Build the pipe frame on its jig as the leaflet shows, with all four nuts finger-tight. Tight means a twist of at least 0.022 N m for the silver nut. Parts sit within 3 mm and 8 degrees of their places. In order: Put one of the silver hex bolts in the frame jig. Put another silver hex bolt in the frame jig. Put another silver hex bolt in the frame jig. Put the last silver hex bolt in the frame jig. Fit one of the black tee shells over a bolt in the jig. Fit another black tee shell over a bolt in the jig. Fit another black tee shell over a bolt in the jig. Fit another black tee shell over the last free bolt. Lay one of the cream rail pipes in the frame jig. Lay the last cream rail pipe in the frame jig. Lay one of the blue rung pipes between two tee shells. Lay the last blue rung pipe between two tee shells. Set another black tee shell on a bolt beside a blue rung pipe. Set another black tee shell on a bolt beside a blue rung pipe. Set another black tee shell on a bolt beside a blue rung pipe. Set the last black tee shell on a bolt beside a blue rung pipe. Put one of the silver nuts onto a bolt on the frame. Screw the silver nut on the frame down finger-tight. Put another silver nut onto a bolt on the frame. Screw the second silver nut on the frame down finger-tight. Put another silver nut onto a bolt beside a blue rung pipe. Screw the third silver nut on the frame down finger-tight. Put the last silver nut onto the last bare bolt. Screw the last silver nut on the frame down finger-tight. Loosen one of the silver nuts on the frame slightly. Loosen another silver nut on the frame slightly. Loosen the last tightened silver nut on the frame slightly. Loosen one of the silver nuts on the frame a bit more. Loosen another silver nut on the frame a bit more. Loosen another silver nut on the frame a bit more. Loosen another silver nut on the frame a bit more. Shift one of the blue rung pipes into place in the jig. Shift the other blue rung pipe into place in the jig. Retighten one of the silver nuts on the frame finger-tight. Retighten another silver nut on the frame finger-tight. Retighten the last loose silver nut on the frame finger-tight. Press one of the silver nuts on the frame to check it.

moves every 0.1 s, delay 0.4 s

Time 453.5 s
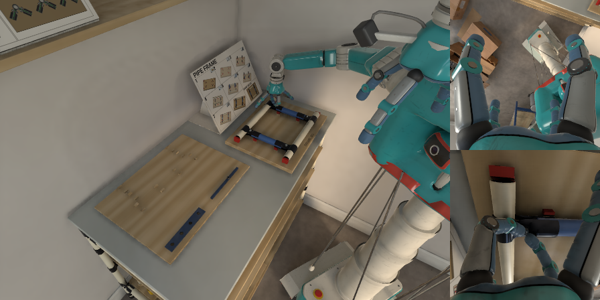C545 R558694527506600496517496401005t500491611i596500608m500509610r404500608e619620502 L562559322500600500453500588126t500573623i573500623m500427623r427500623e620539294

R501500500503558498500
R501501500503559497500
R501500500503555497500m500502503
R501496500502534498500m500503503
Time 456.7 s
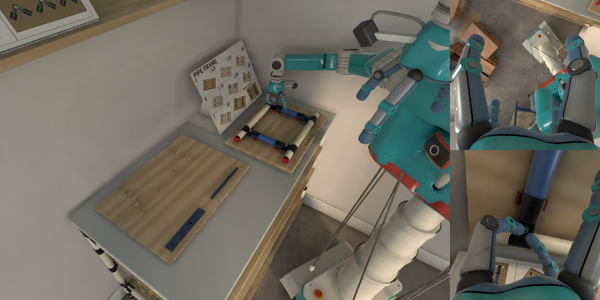C545 R558693527506600497424502435007t500490612i596500608m500510611r404500608e620623501 L562559322500600500453500588126t500573623i573500623m500427623r427500623e620539294

R501500500497446502500
R501503500498466501500
R500506500500492500500
R500504500501523499500
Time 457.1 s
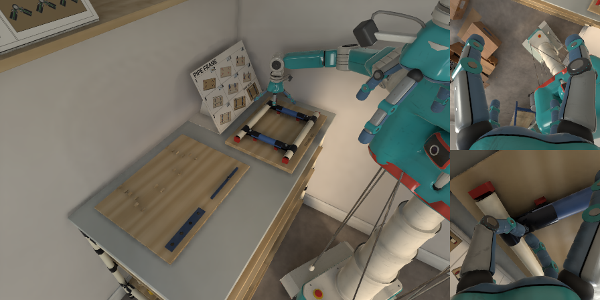C545 R558693527506600496502496400006t500491611i596500608m500510611r404500608e620620503 L562559322500600500453500588126t500573623i573500623m500427623r427500623e620539294

R501501501503547499500
R501501501504557498500
R501501500503559498500
R501501500503560498500m500502502
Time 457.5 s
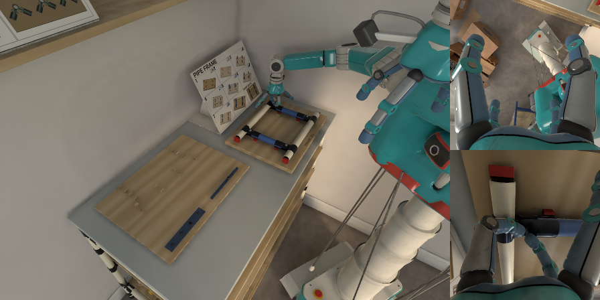C545 R558694527506600496517495402005t500491611i596500608m500509610r404500608e619620502 L562559322500600500453500588126t500573623i573500623m500427623r427500623e620539294

R501501500503560497500
R501501500503560497500m500502503
R500500500503555498500m500503503
R501496500502535499500
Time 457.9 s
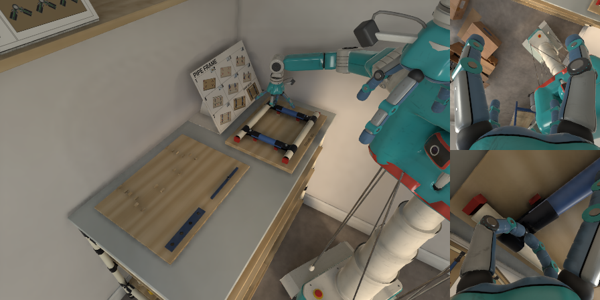C545 R558695527505600496436501423004t500491611i596500608m500508610r404500608e620624501 L562559322500600500453500588126t500573623i573500623m500427623r427500623e620539294

R501493500500509499500m500503503
R500493500499478500500
R500495500497454502500m500500499
R501498500496444502500m500499499
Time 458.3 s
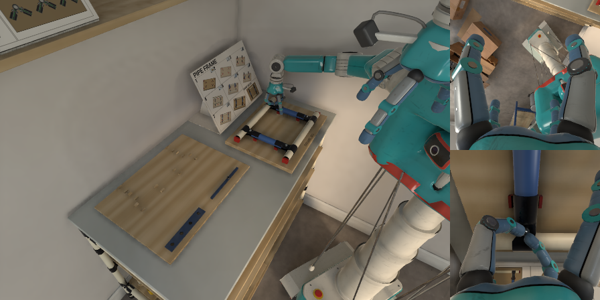C545 R558694527505600496401505486005t500490611i596500608m500509611r404500608e620627500 L562559322500600500453500588126t500573623i573500623m500427623r427500623e620539294

R501499501497442502500
R500498501497442503500
R500498500496442503500
R500499499496442502500
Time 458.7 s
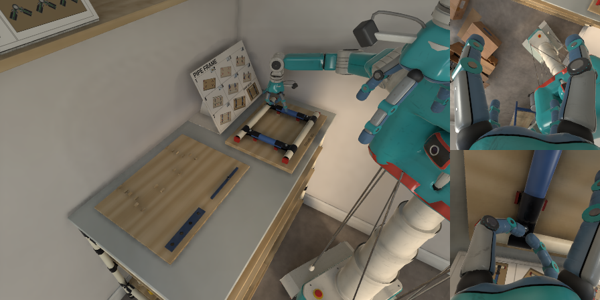C545 R558693527506600496424502435006t500491611i596500608m500510612r404500608e620623501 L562559322500600500453500588126t500573623i573500623m500427623r427500623e620539294

R500499500497446502500
R501499500498466502500
hold
hold
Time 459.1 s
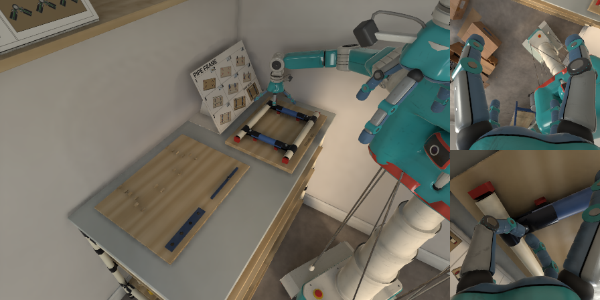C545 R558693527506600496502496400006t500491611i596500608m500510611r404500608e619620503 L562559322500600500453500588126t500573623i573500623m500427623r427500623e620539294

hold
R500503500
R500506500501504499500
R500504500502524499500
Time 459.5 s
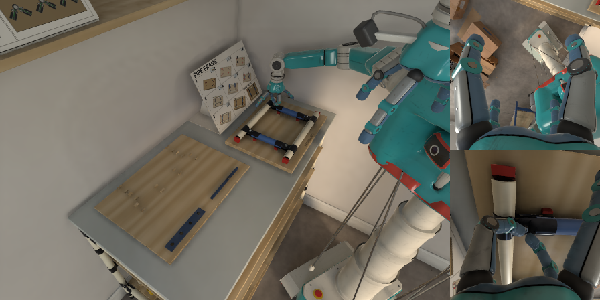C545 R558693527506600496532494405006t500491611i596500608m500510611r404500608e620619503 L562559322500600500453500588126t500573623i573500623m500427623r427500623e620539294

R501502500503547498500
R501501500503557498500t500499502
R501500501503559498500
R501500500503559498500t500498503
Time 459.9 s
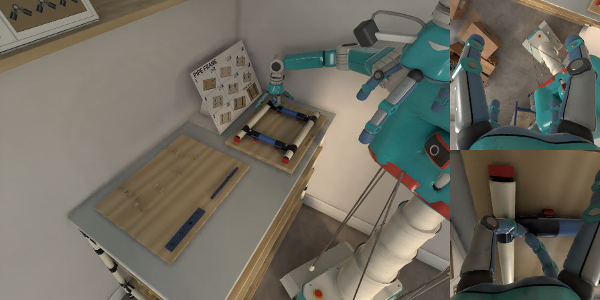C545 R558694527506600497517496402004t500492610i596500608m500509611r404500608e619620502 L562559322500600500453500588126t500573623i573500623m500427623r427500623e620539294

R501501500503559497500t500497503
R501501500503559497500
R501500500503555498500t500496504
R501496500502534499500
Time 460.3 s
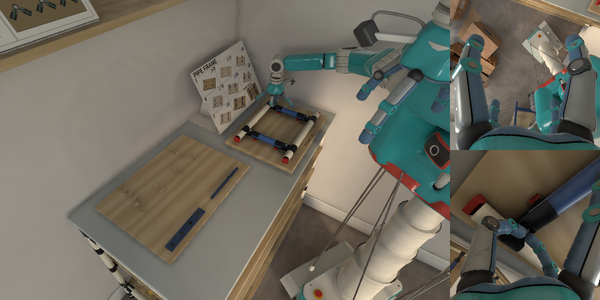C545 R558695527505600496435501424004t500492610i596500608m500510611r404500608e620624501 L562559322500600500453500588126t500573623i573500623m500427623r427500623e620539294

R501493500500509499500
R501494500499478501500
R501495500497454502500t500501499
R501497500497444502500t500502498
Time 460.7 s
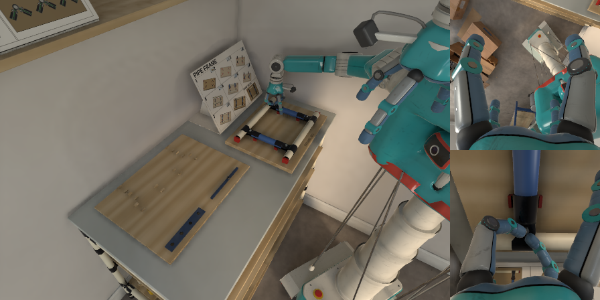C545 R558694527506600497401505486006t500490612i596500608m500510611r404500608e620627500 L562559322500600500453500588126t500573623i573500623m500427623r427500623e620539294

R500498500497442502500
R500499500496442502500
R501499500496442502500
R501499500497441503500
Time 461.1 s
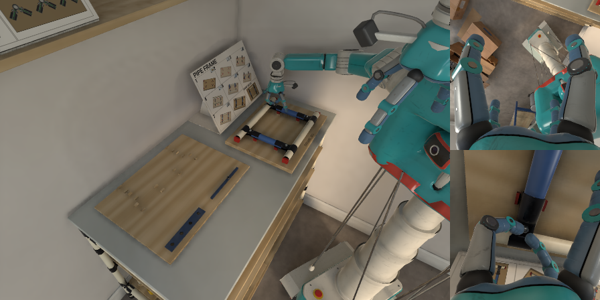C545 R558693527506600496424502435007t500490612i596500608m500510611r404500608e620623501 L562559322500600500453500588126t500573623i573500623m500427623r427500623e620539294

R500499500497445503500
R500503500498466501500
R500506500500493500500
R500504500501523499500
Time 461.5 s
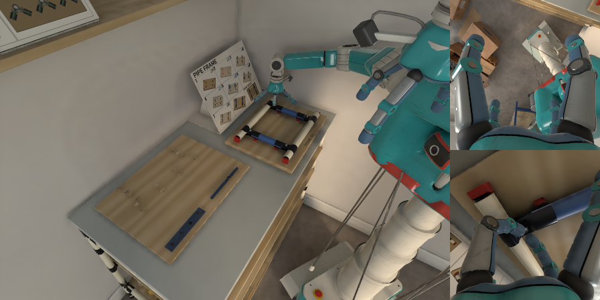C545 R558693527506600496503496400006t500491611i596500608m500510611r404500608e620620503 L562559322500600500453500588126t500573623i573500623m500427623r427500623e620539294

R501502500502547498500
R501501500503557498500
R501501500504559498500
R501501500504559497500t500498502
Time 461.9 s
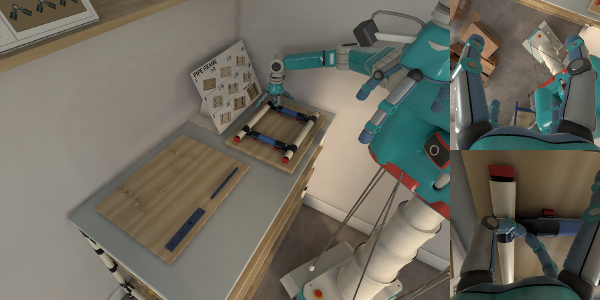C545 R558694527506600496517495402004t500492610i596500608m500509611r404500608e619620502 L562559322500600500453500588126t500573623i573500623m500427623r427500623e620539294

R501501500503560497500
R501501500503560498500
R501500500503556498500t500497502m500502502
R501497500502535499500
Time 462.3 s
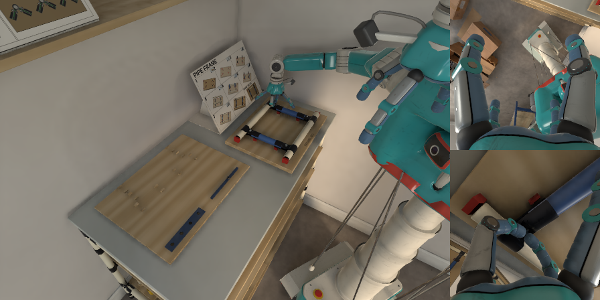C545 R558694527506600497436501423003t500492610i596500608m500508610r404500608e620624501 L562559322500600500453500588126t500573623i573500623m500427623r427500623e620539294

R501493501500509499500t500497503
R501493501498478501500t500499501
R501495500497454502500t500501500m500500499
R501498500497444502500t500502499
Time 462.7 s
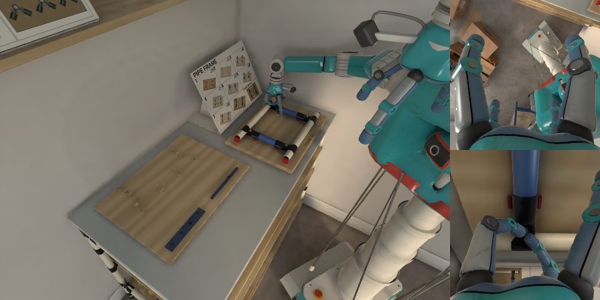C545 R558694527506600497401505486006t500490611i596500608m500509611r404500608e620627500 L562559322500600500453500588126t500573623i573500623m500427623r427500623e620539294

R500498500497442502500
R500498500497442502500t500501499
R500498500496442502500
R500499500496441502500
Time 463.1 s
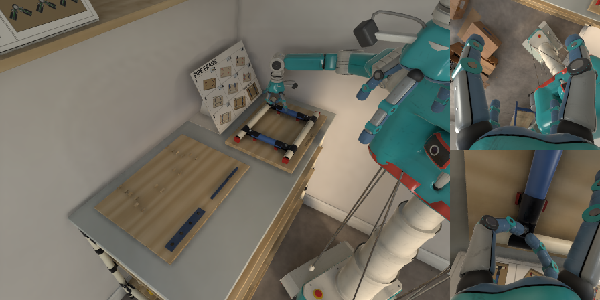C545 R558693527506600496424502435007t500490612i596500608m500510611r404500608e620623501 L562559322500600500453500588126t500573623i573500623m500427623r427500623e620539294

R500500500497445503500
R501503500498467502500
R501506500500493500500
R500504500501523499500
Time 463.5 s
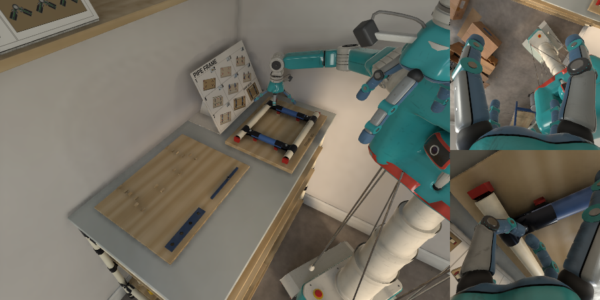C545 R558693527506600496503496400005t500491611i596500608m500510611r404500608e619620503 L562559322500600500453500588126t500573623i573500623m500427623r427500623e620539294

R500501500502547498500m500500501
R501501500503557498500
R501501500504559498500t500498502
R501500500504559497500
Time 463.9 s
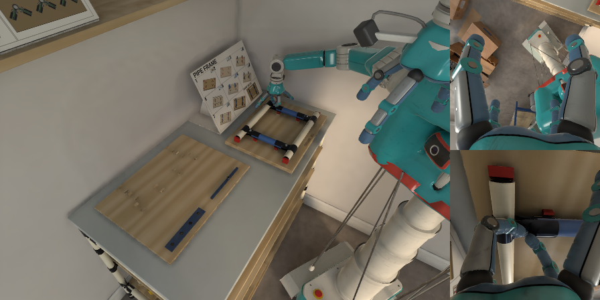C545 R558694527506600497525495403004t500492610i596500608m500509610r404500608e619620503 L562559322500600500453500588126t500573623i573500623m500427623r427500623e620539294

R501501500503559497500m500501502
R501501500503560498500t500498502
R501501500503556498500
R501500500502535499500t500497503
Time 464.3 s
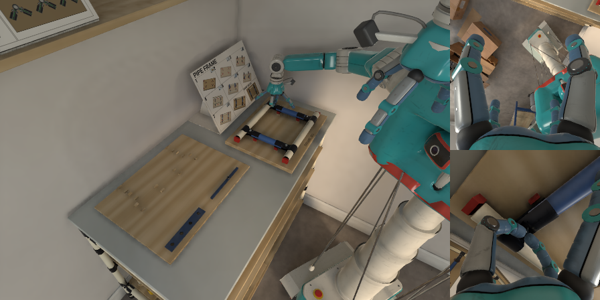C545 R558695527506600497436501423003t500492610i596500608m500508610r404500608e619624501 L562559322500600500453500588126t500573623i573500623m500427623r427500623e620539294

Rm500500499
R501501500500503500500t500497503
Rt500497503
hold
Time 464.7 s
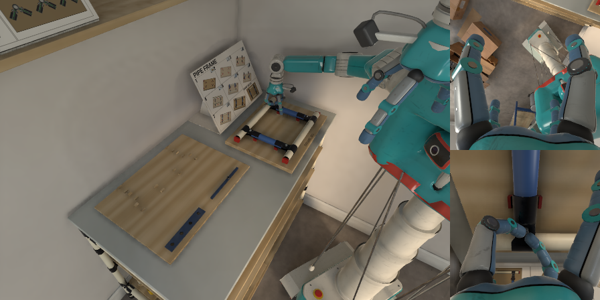C545 R558695527506600496402505483004t500492610i596500608m500509612r404500608e620627500 L562559322500600500453500588126t500573623i573500623m500427623r427500623e620539294

R501500500t500491504m500505501
R501499500t500490504
R502498500499494500500t500489503m500504500
R502497500498473500500t500492503m500502500
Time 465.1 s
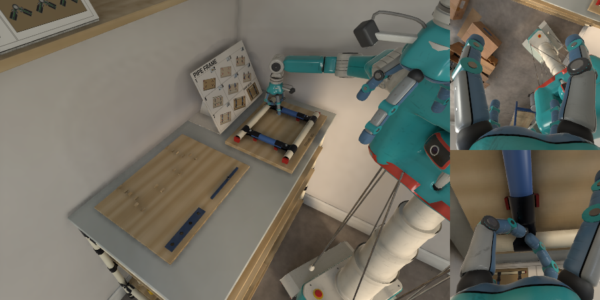C545 R558695527505600497401505488004t500492610i596500608m500509611r404500608e620627500 L562559322500600500453500588126t500573623i573500623m500427623r427500623e620539294

R501497500497452501500
R500497500497444503500t500501500
R500497500497443503500t500504498
R500497500497442502500t500505498
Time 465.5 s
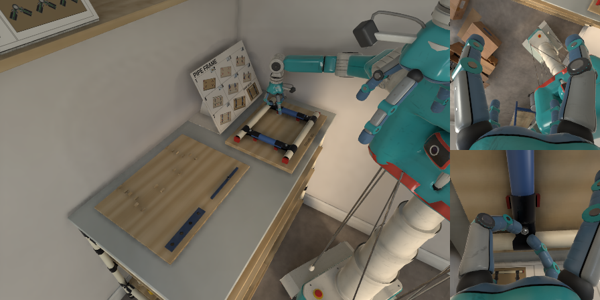C545 R558694527506600496405505470018t500482613i596500608m500513611r404500608e620626500 L562559322500600500453500588126t500573623i573500623m500427623r427500623e620539294

R501499500496442502500
R501500500496442502500t500502499
R500500500497447502500
R500500500498469501500
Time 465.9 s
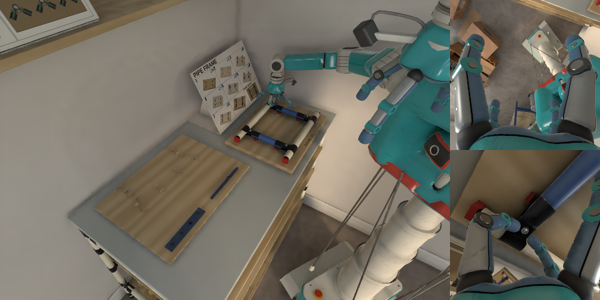C545 R558693527506600497462499408017t500484612i596500608m500514611r404500608e620622502 L562559322500600500453500588126t500573623i573500623m500427623r427500623e620539294

R501499501500490501500
R501499500
Rm500501500
R500499500t500505500m500495500
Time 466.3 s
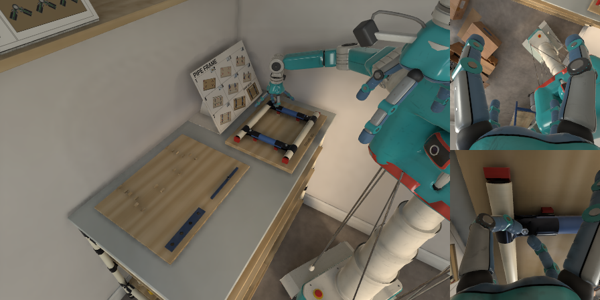C545 R558694527506600496531494405015t500486611i596500608m500514611r404500608e619620503 L562559322500600500453500588126t500573623i573500623m500427623r427500623e620539294

R500500500
R500501501t500505500
R501501501500502500500t500505500m500495501
R501500501500509499500t500505500m500496501
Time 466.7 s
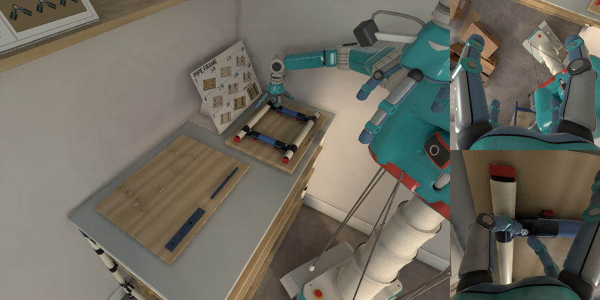C545 R558694527506600497532495405014t500486611i596500608m500514611r404500608e619620503 L562559322500600500453500588126t500573623i573500623m500427623r427500623e620539294

R501500500501529499500t500501499m500500501
R501501500503548498500t500504496i499500501m500496496r502500502
R501502500503556497500i498500502r504500503
R501501500503558498500t500505496i497500503m500495497r505500504
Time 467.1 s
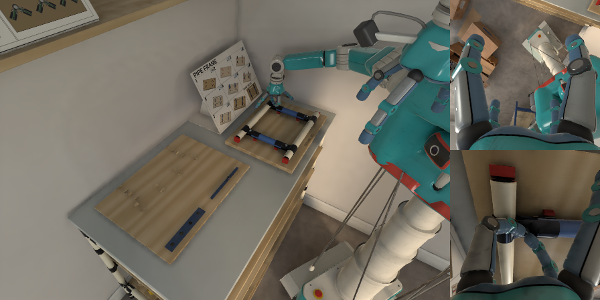C545 R558694527506600496527495404003t500491612i596500608m500508611r404500608e619620503 L562559322500600500453500588126t500573623i573500623m500427623r427500623e620539294

R500500500503558498500t500505497i496500503r505500504
R500500500503558498500i495500504
R500499499503557498500t500504498i495500504m500497499r504500503
R499499499503552498500i496500503m500497499r505500503
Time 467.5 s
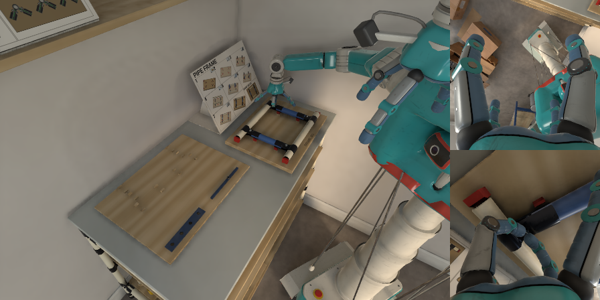C545 R558695527506600496450500413000t500493611i595500610m500506609r407500611e620623502 L562559322500600500453500588126t500573623i573500623m500427623r427500623e620539294

R499500500502531499500t500505497i495500504m500496498r505500504
R499500500500510499500t500506496i494500504m500495497r505500503
Ri494500504r505500503
R499500499500500500500t500507495m500494496
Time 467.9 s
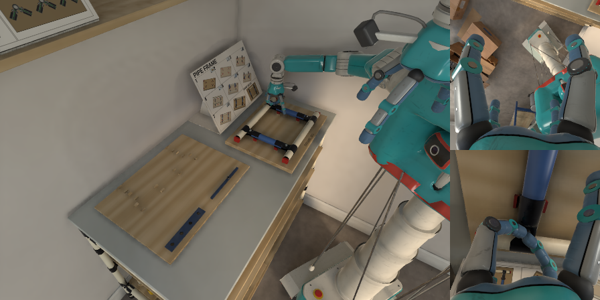C545 R559695527506600496402505479000t500493611i589500614m500504608r412500614e620627500 L562559322500600500453500588126t500573623i573500623m500427623r427500623e620539294

Ri496500502m500493496r504500503
Rt500508494i496500502m500492495r505500503
R498499499m500493495r504500502
R498498499t500504496i504500498m500498497r498500498
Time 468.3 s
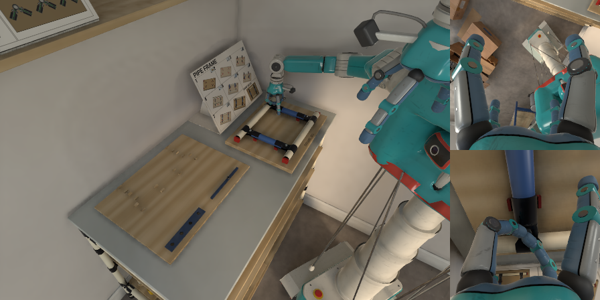C545 R559695527506600496401506489000t500494611i583500618m500503608r417500618e620627500 L562559322500600500453500588126t500573623i573500623m500427623r427500623e620539294

R498497499499495501500t500497499i511500493m500506501r489500493
R499496499498473502500t500493500i513500491m500511503r486500491
R499494499497451502500t500492501i510500492r487500491
R500495500497443502500i508500494m500507503r492500494
R501498500497442502500r495500496
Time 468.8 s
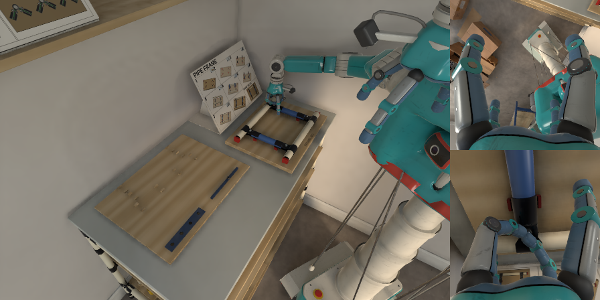C545 R559695527506600496401506488000t500493611i582500619m500503608r420500619e620627500 L562559322500600500453500588126t500573623i573500623m500427623r427500623e620539294

R501499501497441503500t500499500
R501499500496441502500t500501500
R500500500496442502500t500501500
R500501501497448502500
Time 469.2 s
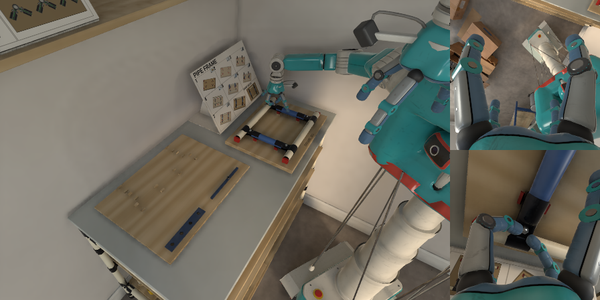C545 R558694527506600496433501426014t500485611i595500609m500513611r406500610e620623502 L562559322500600500453500588126t500573623i573500623m500427623r427500623e620539294

R501500500498469502500
R501499500
R501499500500499500500
hold
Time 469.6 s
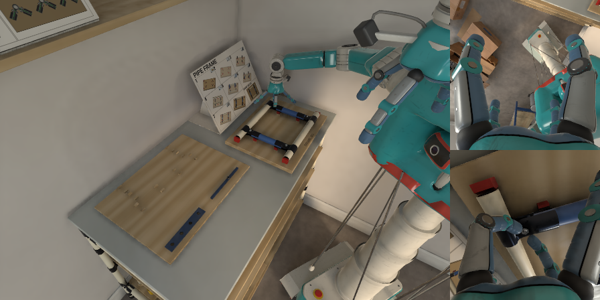C545 R558694527506600496514495401015t500486611i597500608m500514611r404500608e619620503 L562559322500600500453500588126t500573623i573500623m500427623r427500623e620539294

Rt500505500m500496501
R500500501
R500501501t500505500m500495501
R501501500500502500500t500505500m500495501
R501501500501504500500t500505500m500496501
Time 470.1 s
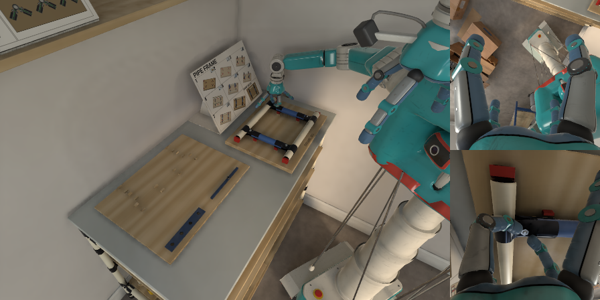C545 R558694527506600496532494405014t500486611i597500608m500514611r404500608e619620503 L562559322500600500453500588126t500573623i573500623m500427623r427500623e620539294

R501500500501505500500t500501499m500499500
R501501500500509499500t500508493i498500502m500490492r502500502
R501502500501523499500t500513487i496500504m500482483r505500504
R501501500502538499500t500517483i495500504m500478477r505500504
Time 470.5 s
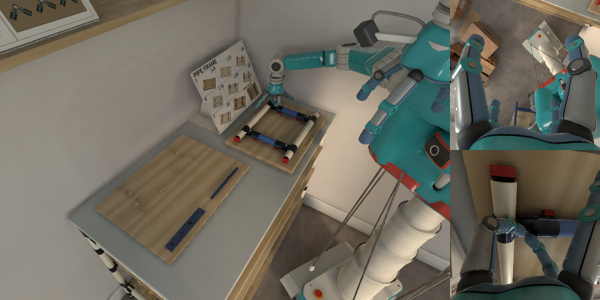C545 R558694527506600496530495405003t500491612i597500608m500508611r404500608e619620503 L562559322500600500453500588126t500573623i573500623m500427623r427500623e620539294

R501500500502544498500t500517484i494500505r505500504
R500500500502545498500i495500504m500477478r505500504
R500500500503546498500i495500504r505500504
R499500500503546498500i495500504r506500504
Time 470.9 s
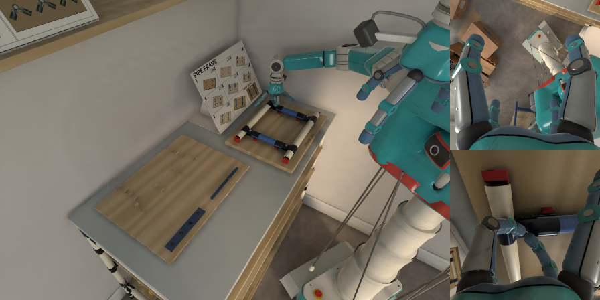C545 R558695527506600497505496400003t500492612i594500610m500508611r407500611e619621502 L562559322500600500453500588126t500573623i573500623m500427623r427500623e620539294

R499500500503545499500i496500503r506500504
R499500501503545499500
R499500502502546499500r504500503
R499500502502542499500
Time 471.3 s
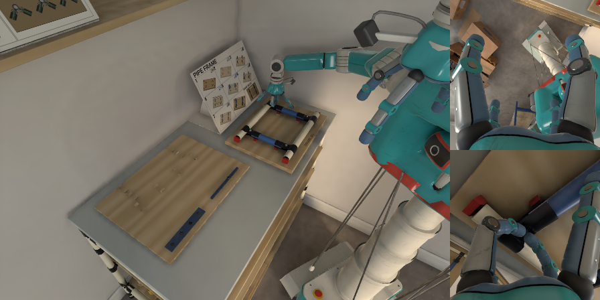C545 R559695527506600496441501420003t500492612i588500615m500508610r412500615e619624501 L562559322500600500453500588126t500573623i573500623m500427623r427500623e620539294

R500501501501525499500r501500501
Rr498500499
R500500500500502500500
hold
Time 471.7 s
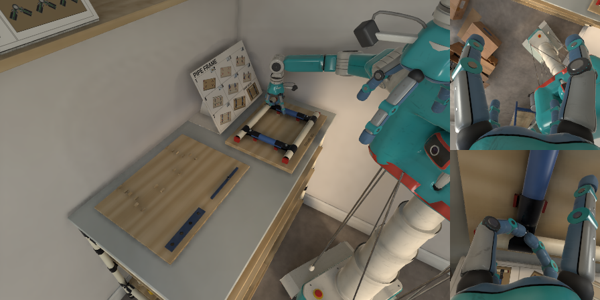C545 R558694527506600496404504474002t500492612i585500617m500508611r417500619e620627500 L562559322500600500453500588126t500573623i573500623m500427623r427500623e620539294

Rt500513489m500483486
R500499499t500504497m500494496r501500500
R500498499500495500500t500499500m500501500
R500497499498473501500t500497500m500502500
R500496500497452502500t500496500m500504500
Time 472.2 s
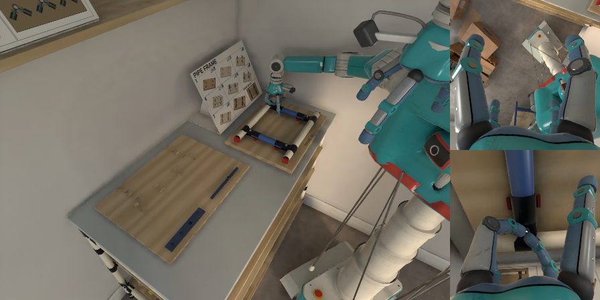C545 R558694527506600496401506487002t500492612i585500617m500508611r416500619e620627500 L562559322500600500453500588126t500573623i573500623m500427623r427500623e620539294

R501496500497444503500t500495500i501500500m500505500r496500497
R501498500497443502500i506500496m500505500r493500495
R500498500497442502500i505500497r487500491
R500499500496442502500i509500493m500502501r488500492
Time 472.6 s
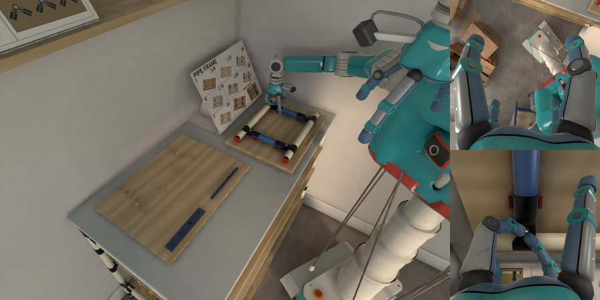C545 R558694527506600496408504460005t500490612i585500617m500508610r421500621e620625501 L562559322500600500453500588126t500573623i573500623m500427623r427500623e620539294

R500500500496442502500t500499499r486500489
R500500500497448502500r490500492
R500500500498469502500i504500497r494500495
Rr494500495
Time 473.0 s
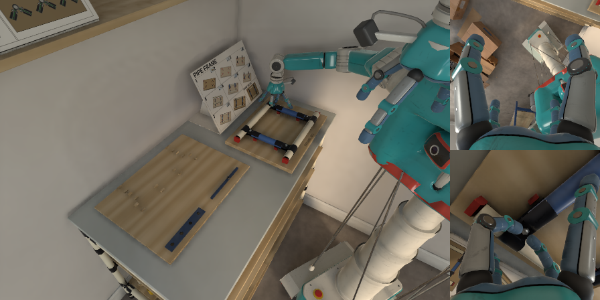C545 R558694527506600497472498404014t500486612i588500615m500513610r416500618e619621502 L562559322500600500453500588126t500573623i573500623m500427623r427500623e620539294

Rr497500497
Ri502500498m500501500r497500497
R501499500500504500500
R501499500501519499500
